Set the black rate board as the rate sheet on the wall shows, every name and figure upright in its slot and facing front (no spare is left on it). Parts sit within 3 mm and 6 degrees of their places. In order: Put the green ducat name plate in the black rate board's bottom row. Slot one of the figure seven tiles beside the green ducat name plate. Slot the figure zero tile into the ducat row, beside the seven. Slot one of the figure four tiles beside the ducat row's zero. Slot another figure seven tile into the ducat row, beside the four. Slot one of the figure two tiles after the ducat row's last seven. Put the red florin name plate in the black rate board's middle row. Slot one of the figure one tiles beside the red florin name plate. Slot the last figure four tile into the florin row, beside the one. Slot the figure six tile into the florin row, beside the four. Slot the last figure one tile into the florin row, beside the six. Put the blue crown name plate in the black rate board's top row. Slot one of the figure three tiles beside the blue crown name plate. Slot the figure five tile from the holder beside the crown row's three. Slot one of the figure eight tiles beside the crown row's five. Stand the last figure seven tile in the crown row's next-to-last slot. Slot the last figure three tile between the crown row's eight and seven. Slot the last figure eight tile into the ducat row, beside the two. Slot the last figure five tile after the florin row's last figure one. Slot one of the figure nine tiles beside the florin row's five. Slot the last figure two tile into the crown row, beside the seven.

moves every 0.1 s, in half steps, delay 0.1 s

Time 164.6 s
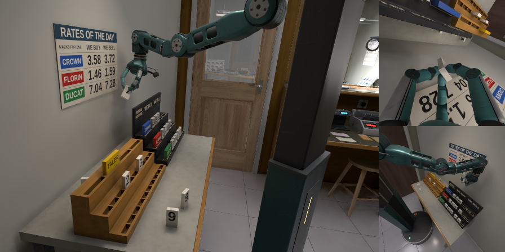C518 R435548529476580445475440424010t500489651i516509652m491505650e495499505

R580454597546454507500
R589472595547456504500
R593500594547456504500
R594532592545458502500
R587562584542462502500
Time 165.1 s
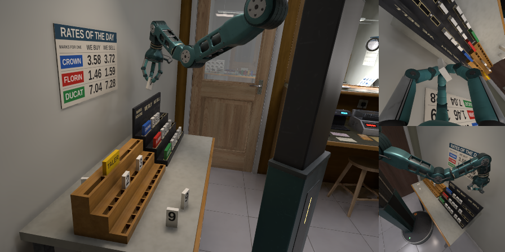C518 R457542556488596476513477404010t500489651i516509652m491505650e505509510

R569592570537470504500
R549610555531476503500
R529616536521484501500
R513608520514492502500
R501582507
